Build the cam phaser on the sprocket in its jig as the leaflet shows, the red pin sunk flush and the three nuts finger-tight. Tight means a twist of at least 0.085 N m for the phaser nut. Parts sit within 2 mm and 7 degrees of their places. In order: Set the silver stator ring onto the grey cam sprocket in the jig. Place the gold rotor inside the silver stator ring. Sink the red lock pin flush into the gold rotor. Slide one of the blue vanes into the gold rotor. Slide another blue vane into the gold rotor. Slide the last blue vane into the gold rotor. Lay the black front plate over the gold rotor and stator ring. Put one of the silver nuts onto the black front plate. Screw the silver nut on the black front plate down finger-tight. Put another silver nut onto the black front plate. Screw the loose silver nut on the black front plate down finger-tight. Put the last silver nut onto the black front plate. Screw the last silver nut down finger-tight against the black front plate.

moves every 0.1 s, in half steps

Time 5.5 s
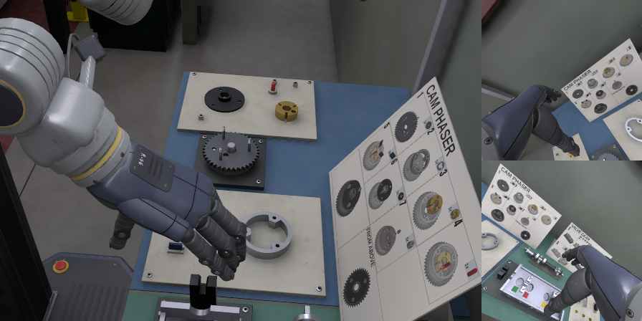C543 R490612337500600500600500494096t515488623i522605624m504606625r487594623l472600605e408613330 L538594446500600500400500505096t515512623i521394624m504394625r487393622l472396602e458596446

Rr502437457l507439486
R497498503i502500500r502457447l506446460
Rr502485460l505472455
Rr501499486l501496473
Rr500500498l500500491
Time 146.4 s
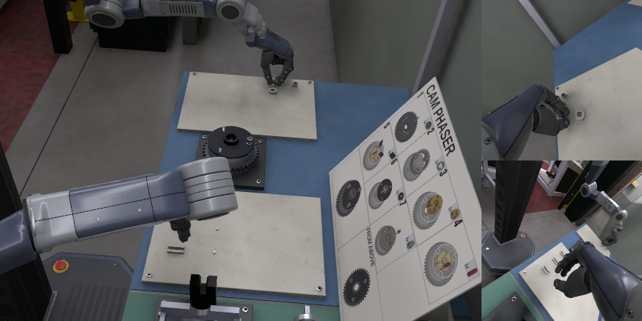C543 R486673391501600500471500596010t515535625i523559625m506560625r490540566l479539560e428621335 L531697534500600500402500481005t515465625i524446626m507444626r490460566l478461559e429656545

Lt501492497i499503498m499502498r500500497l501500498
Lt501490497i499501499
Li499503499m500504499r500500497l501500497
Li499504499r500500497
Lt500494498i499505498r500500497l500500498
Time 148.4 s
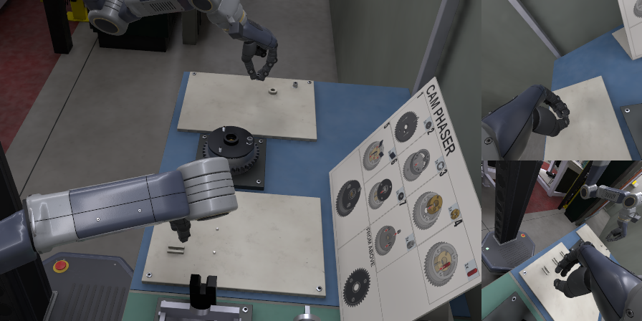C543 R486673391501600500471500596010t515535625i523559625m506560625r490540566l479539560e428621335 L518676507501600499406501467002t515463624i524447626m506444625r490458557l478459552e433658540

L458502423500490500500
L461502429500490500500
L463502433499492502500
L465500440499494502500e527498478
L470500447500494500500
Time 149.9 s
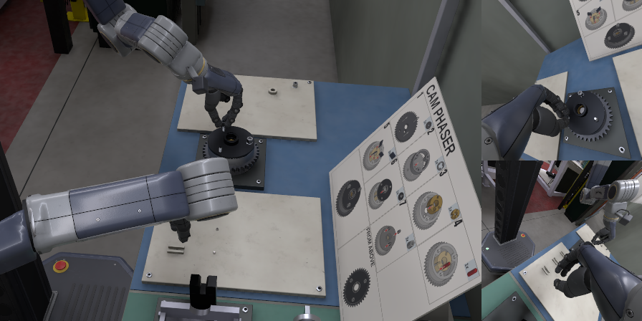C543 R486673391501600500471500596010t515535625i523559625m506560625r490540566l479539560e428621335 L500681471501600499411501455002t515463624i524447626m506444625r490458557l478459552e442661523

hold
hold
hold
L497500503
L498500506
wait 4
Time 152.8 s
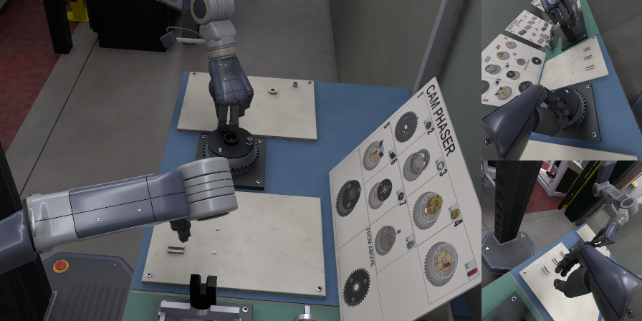C543 R486673391501600500471500596010t515535625i523559625m506560625r490540566l479539560e428621335 L500683472500600500471500596001t514461624i523448625m506444625r490457556l478459551e444643556

L502500501498604499500
L502498501498606499500
L502498501498610499500
L500498500500610500500
L498498499500610500500e589446426
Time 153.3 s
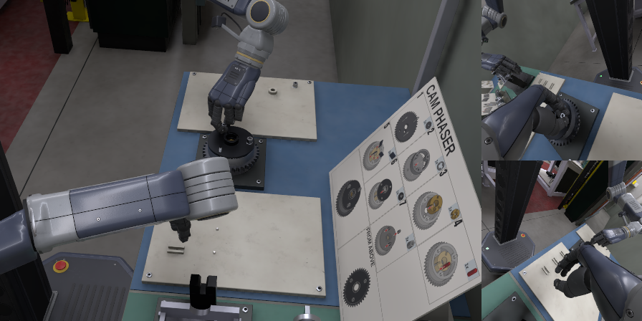C543 R486673391501600500471500596010t515535625i523559625m506560625r490540566l479539560e428621335 L501683472501600499567500574001t514462624i523448625m506444625r490457556l478459551e467631546

L498498499500610500500e583440421
L498498499501608498500
L497498497501608498500e551460412
L497498497501610498500
L496496499501610498500e533456426
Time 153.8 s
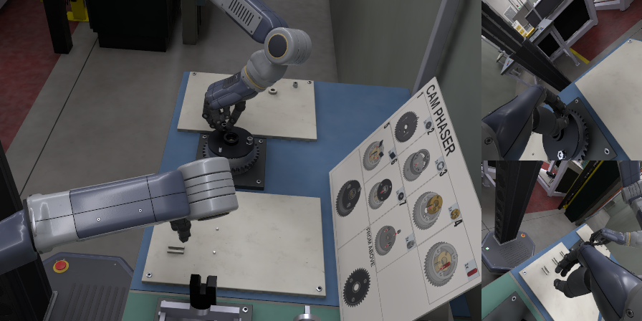C543 R486673391501600500471500596010t515535625i523559625m506560625r490540566l479539560e427621335 L501683472501600499598499478001t515462624i523448625m506444625r490457556l478459551e483618525

L496494499500598500500t502489496i499505498m500507496e530444439
L496488499500558500500t500497499i500501500m500502499
L494482500500520500500t500501500i500499500m500499500e508476488
Lt499502500i499498500m500498500
Lt500503500i499498499m500496500
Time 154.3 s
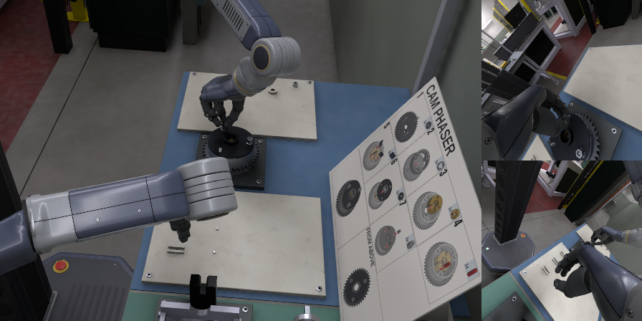C543 R486673391501600500471500596010t515535625i523559625m506560625r490540566l479539560e427621335 L501681472500600499583499445004t515463624i523446625m507442626r490457556l478459551e488609518

Lt500505500i500496500m500496500
Lt500503500
Li500496500r500502502l501501502
Li500497500r500502504l500501503
L497498503500470500500i500497500l501503504
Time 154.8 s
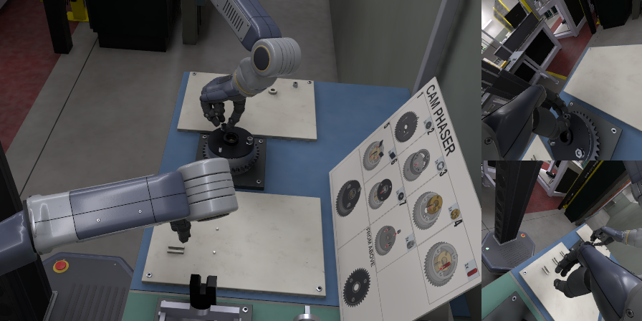C543 R486673391501600500471500596010t515535625i523559625m506560625r490540566l479539560e427621335 L501681471500600499585499447012t515467624i523440625m507439625r490459559l478460553e488609517

L497498503500426500500r500501507l501501505
L499500504500400500500l500500503e481526558
L500500506498392499500l500499503
L499500504497390500500r500500502l500500502e465526586
L497498503497392500500
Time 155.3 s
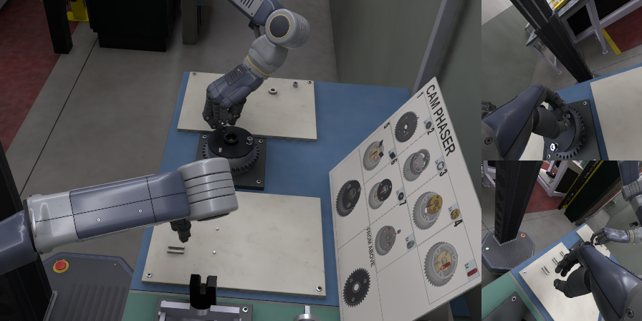C543 R486673391501600500471500596010t515535625i523559625m506560625r490540566l479539560e427621335 L501681472501600500591499541013t515467624i523439625m506439625r490460566l478461559e481616535

L496498502499392502500e443530589
L496498502499392502500l501500501
L497500503500392500500e426526581
L497500503498392499500e425518573
L496500502498396499500
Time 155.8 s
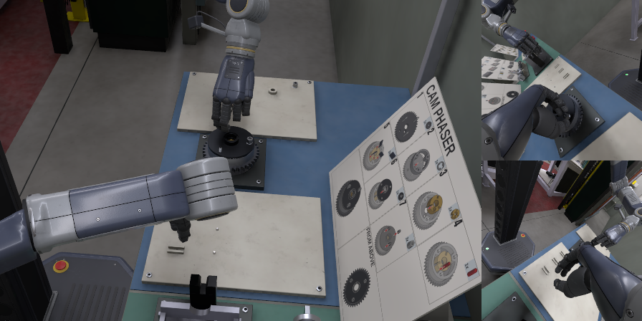C543 R486673391501600500471500596010t515535625i523559625m506560625r490540566l479539560e427621335 L501681472501600500511500599013t515467624i523439625m506439625r490460566l479461560e462623557

L494500500500404500500e440518541
L493500499499410502500e433556516
L496498499497412500500e433574494
L498498499500412500500
L497500500500408500500
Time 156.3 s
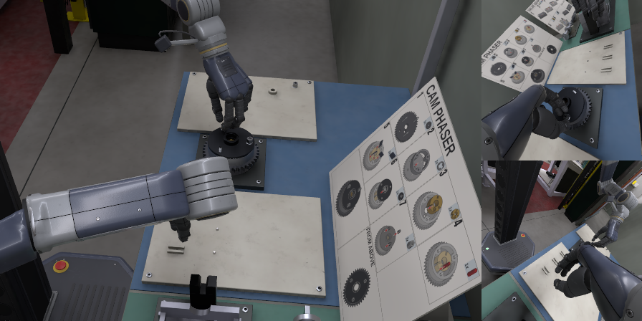C543 R486673391501600500471500596010t515535625i523559625m506560625r490540566l479539560e428621335 L501681472500600499431501573013t515467624i523439625m506439625r490460566l479461560e445637560

L497500500500400500500
L500498500502394501500
L500500500502392501500m500501500
L497502500503392500500t500496500i500504500m500505500
L496502502504394501500e536530396
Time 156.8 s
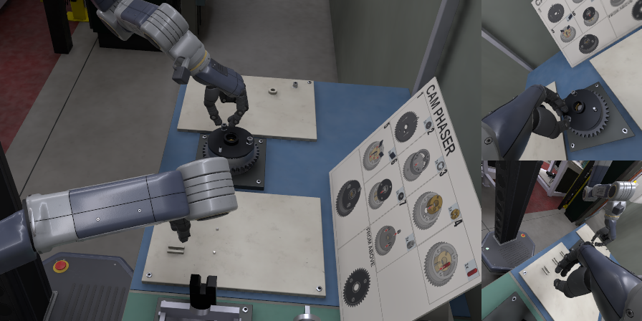C543 R486673391501600500471500596010t515535625i523559625m506560625r490540566l479539560e428621335 L501681472501600498402500480009t515465624i523441625m507442626r490460566l479461560e440658536

L494508500503420503500t500496500i500505500m500506500
L494512500502462501500t500496500i500505500m500506500
L495512503t501500500i500505500m500503500
L495510503t500501500i500505500m500500499
L497508503502524501500t501495498i500502499m500504498
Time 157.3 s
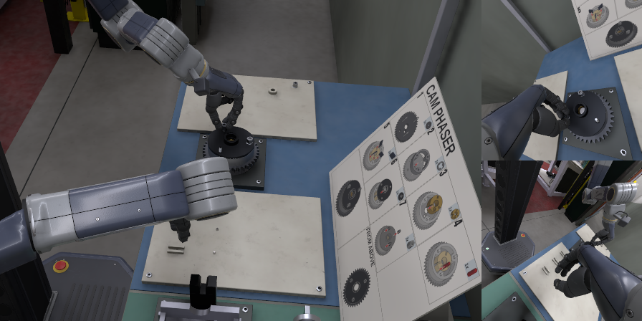C543 R486673391501600500471500596010t515535625i523559625m506560625r490540566l479539560e428621336 L501683472501600499410500457005t515465625i524446626m507445625r490460566l479461560e444659526

L499504502502564501500t501487496i499504497m499506497r500500497l500500498e471494554
L496502502503592500500t502481494i498506497m499508497e470480586
L496502502501604498500t501482494r500500497l501500497
L497500503500606500500t501482494i498507497r500500497l501500497e503438606
L499502502500604500500i498509496r500500497
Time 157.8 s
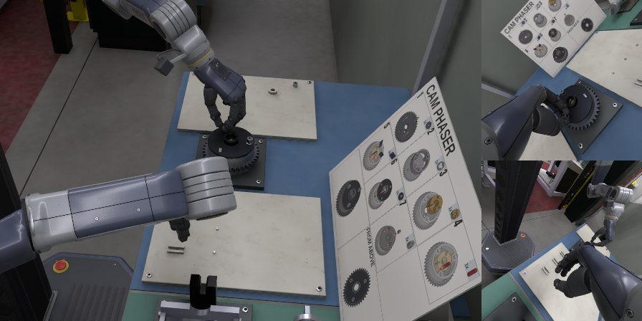C543 R485673392501600500471500596010t515535625i523559625m506560625r490540566l479539560e428621335 L501683472501600500410501544000t516462624i524445625m506447625r490460562l479461556e439651548

L499502502500600500500t500484494r500500497l500500498
L499502502499594502500r500500497l500500498
L499502502500590500500
L499502502500586500500r500499497l500499498
L499502502500586500500
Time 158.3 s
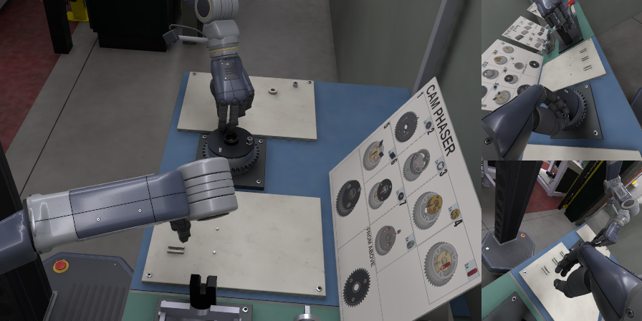C543 R486673391501600500471500596010t515535625i523559625m506560625r490540566l479539560e428621335 L501683472501600500476500597000t516461624i524445625m506448625r490460558l479460553e452628562

L499502502500590500500
L499502502500600500500t499485494r500499499l500499499
L497502500502608501500
L497502500502610501500
L497502500501610498500r499499499l500499499e578470414
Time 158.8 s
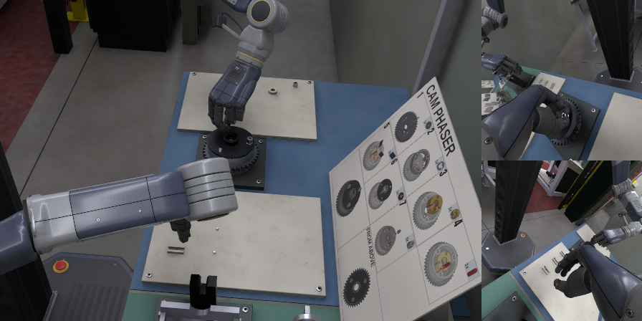C543 R486673391501600500471500596010t515535625i523559625m506560625r490540566l479539560e427621335 L501683472501600499567500574000t516462624i524445625m506448625r490459557l478459552e469624549

L497502500501610498500
L497500500503612500500e561466400
L496500502503612500500
L496500502503610500500e538470408
L496500502503610500500
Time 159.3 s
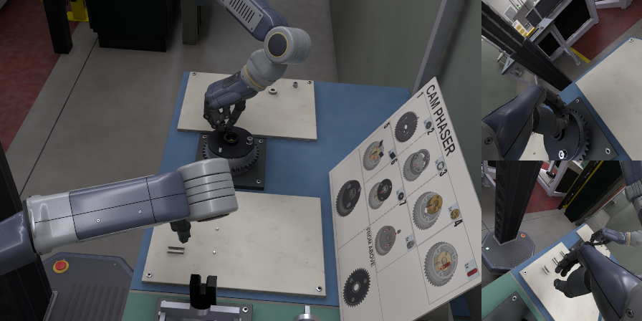C543 R486673391501600500471500596010t515535625i523559625m506560625r490540566l479539560e427621335 L501683471501600498598499479000t515462624i524446625m506448625r490458556l478458551e484615526

L496498502503600500500t499489496i498506498m500503499r500499500e520472435
L497492503503558500500t500497499i499502500m500501500
L497486503503520500500t500501500i500499500m500499500r500501500
Lt500502500i500498500m500498500r500501500
Lt500503499i500496499m500497499
